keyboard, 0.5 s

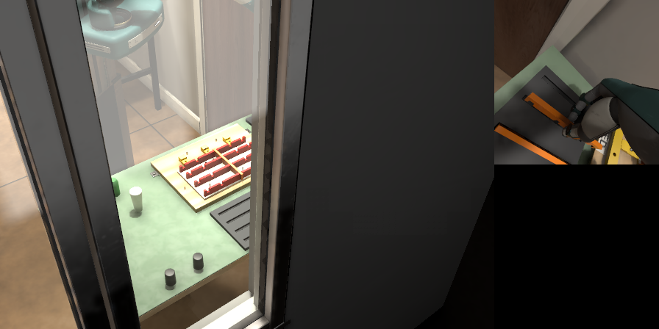R 224 1209 1743, -19 93 -31, 82 32 47, 3, tips 14 29 126, 21 45 118, 5 48 119. Base. Camera 1257, 1 66 75, 100 -1 0

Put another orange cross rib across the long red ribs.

> a25 r104 s27 i3 e11 j2 x3 thumb -1 0 0
